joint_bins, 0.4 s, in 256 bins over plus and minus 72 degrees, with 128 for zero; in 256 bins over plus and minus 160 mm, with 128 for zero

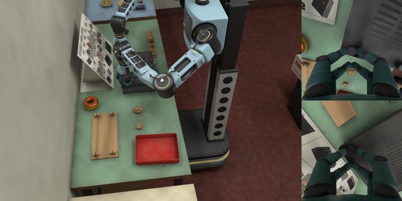R joints 87 35 -99 97 86 -80 -87, 476 -117 919, 0 0 -100, -86 50 0, 19, tips 19 -18 131, 19 17 131, -19 7 127, -19 -7 127. L joints 61 35 -68 102 68 -99 79, 461 122 919, 0 0 -100, -95 -31 0, 19, tips 18 17 131, 19 -18 131, -19 -8 128, -19 6 127. Torso joints 722. Base. Camera 414 1321 2030, -4 -68 -73, -99 10 -4

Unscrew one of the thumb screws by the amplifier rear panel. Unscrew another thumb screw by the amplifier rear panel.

130 132 126 136 127 129 45 9 128 128 128 128 128 128 128 128 128 128 128 128 120 123 136 130 121 121 215 9 128 128 128 127 128 128 128 129 128 128 128 128 128 128 128 128
